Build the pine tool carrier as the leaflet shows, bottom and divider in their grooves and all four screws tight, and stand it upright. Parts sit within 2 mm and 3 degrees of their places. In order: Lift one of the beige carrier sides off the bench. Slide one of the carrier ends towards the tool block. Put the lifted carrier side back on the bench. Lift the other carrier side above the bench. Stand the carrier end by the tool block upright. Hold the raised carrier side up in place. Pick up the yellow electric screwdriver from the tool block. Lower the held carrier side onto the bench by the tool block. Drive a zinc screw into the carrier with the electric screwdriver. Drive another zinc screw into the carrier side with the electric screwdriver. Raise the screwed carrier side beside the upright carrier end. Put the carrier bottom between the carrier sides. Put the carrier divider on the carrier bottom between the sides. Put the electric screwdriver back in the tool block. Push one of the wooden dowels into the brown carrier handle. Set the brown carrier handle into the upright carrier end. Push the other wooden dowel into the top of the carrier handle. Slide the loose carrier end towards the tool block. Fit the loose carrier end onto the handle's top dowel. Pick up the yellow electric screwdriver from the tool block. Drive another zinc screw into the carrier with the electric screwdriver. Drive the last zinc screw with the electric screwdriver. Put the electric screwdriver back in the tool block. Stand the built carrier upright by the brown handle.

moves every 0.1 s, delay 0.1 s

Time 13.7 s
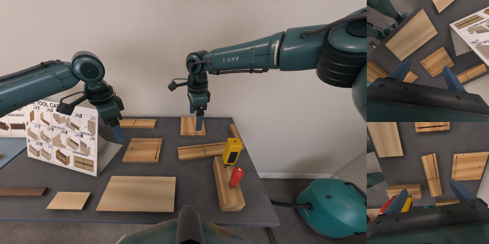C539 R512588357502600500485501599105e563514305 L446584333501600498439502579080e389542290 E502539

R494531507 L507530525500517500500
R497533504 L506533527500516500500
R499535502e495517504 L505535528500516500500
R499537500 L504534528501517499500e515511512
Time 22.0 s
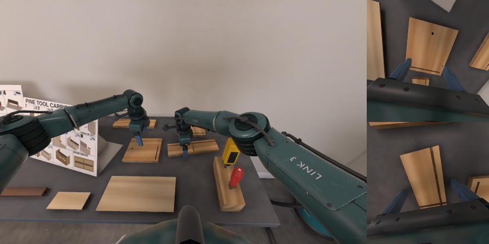C539 R501641365501600500485501599110e542557307 L452620363500600498498502600080e408555304 E502539

R500503500
hold
hold
hold
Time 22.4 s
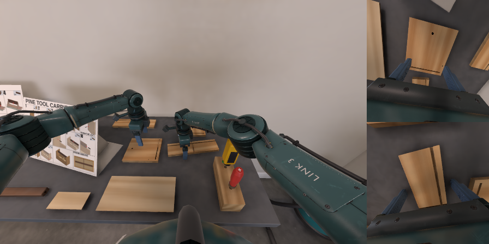C539 R501642365501600500485500599110e541558307 L452620363500600498498502600080e408555304 E502539

R500499500499500500460
R501499500499500500460
R500499500500500500460
R500499500501500500460
R500500501500500500460
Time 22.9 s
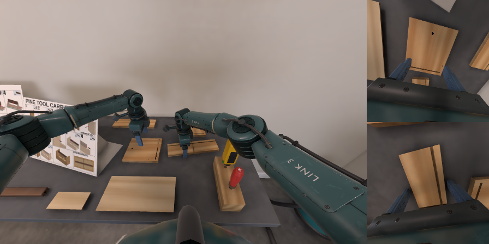C539 R501642365501600499485501599085e542557307 L452620363500600498498502600080e408555304 E502539

R500500500500501500460
R500501499500500500490
R500501500500500500490
R500500500500500500490
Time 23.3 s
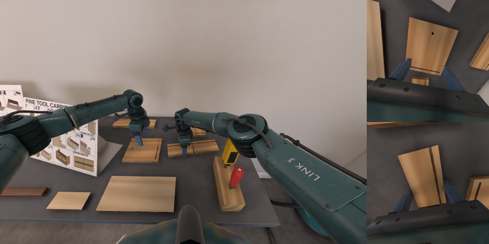C539 R501641365501600500486501599075e541558307 L452620363500600498498502600080e408555304 E502539

hold
hold
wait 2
R500498500
R500495500
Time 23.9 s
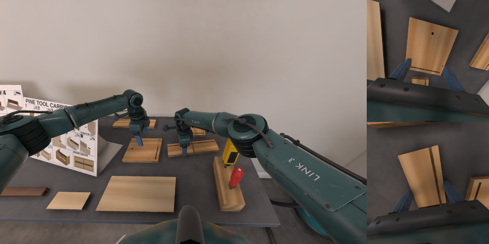C539 R501641365501600500486501599075e542557307 L452620363500600498498502600080e408555304 E502539

R500489500 L500501500
R500484500
R500477499e511486505 L499502500
R501473498 L499503500
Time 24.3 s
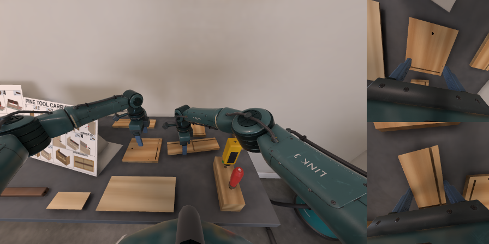C539 R501635365501600500486501599075e545552309 L452620363500600498498502600080e408556304 E502539

R503467497 L500503500
R503464495 L500503500
R504461494 L500504500
R506459494499500500500 L500505499
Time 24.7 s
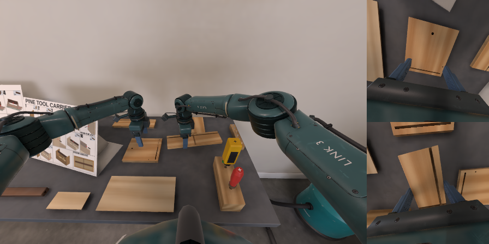C539 R502620363501600500486500599075e552541310 L451622363500600498498502600080e408556304 E502539

R505457494 L500505499
R505456494 L500506499
R506455493 L500507500
R508456493e512470494 L500507500
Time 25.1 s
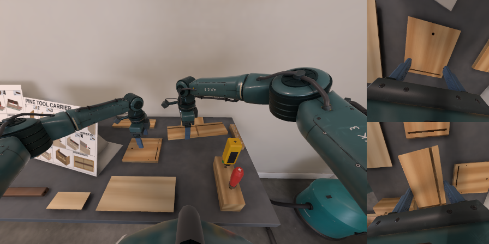C539 R505601361501600499486501599075e559529310 L451625363500600498498502600080e408558304 E502539

R508456493 L499507500
R507457493 L498507499
R508459493500501500500 L499507499
R511461493500502499500 L500507500
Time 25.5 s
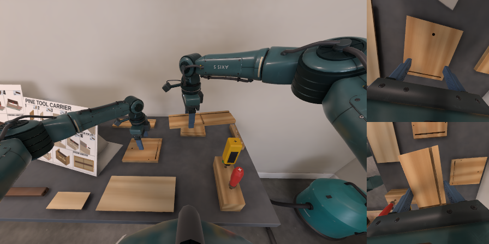C539 R508583358501600500486501599075e564518306 L451627363500600498498502600080e408559303 E502539

R516466491500505499500 L501507500
R519473489499508500500 L500507500
R525480487499511500500 L499507500
R530484487500513500500 L499507500
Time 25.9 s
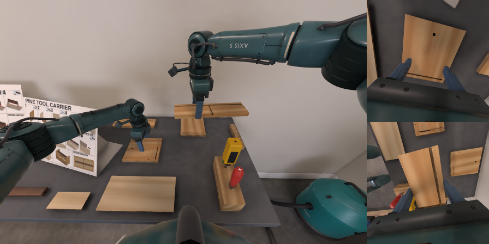C539 R516571353501600499498501600075e573510302 L451630363500600498498502600080e409560303 E502539

R533488486500515500500 L500506500
R535490485500517499500e531486483 L500506500
R535491484500517499500 L499505500
R534490484500516499500 L499505499
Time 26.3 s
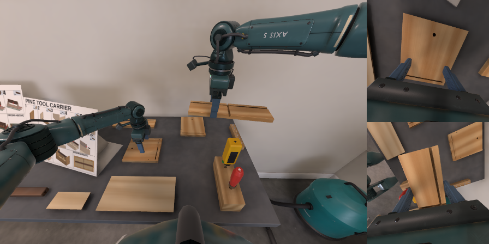C539 R531566347501600500522500598075e587505295 L451633363500600498498502600080e409562303 E502539

R534491484499516500500 L500505499
R535491485499516500500 L500504500
R534491486499516499500e525494478 L501503500
R532490486500515499500 L501503500
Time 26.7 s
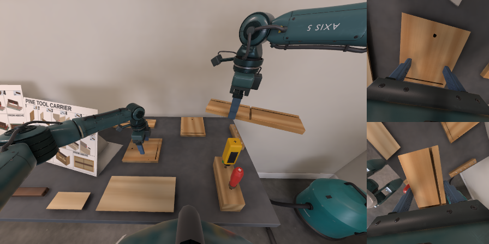C539 R546563340500600499544501590075e599503286 L451635363500600498498502600080e409563303 E502539

R527491487500513499500 L500502499
R522494490500510500500 L499501499
R515496493499507500500 L500501500
R509498496499504499500
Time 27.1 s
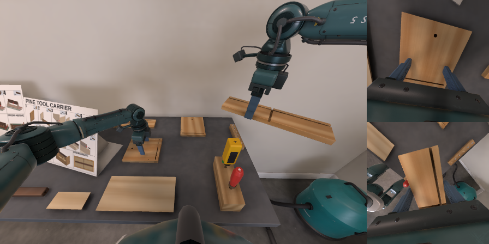C539 R556560336500600499558501581075e607503279 L451636363500600498498502600080e409563303 E502539

R503499498500502499500
hold
R500499500
hold
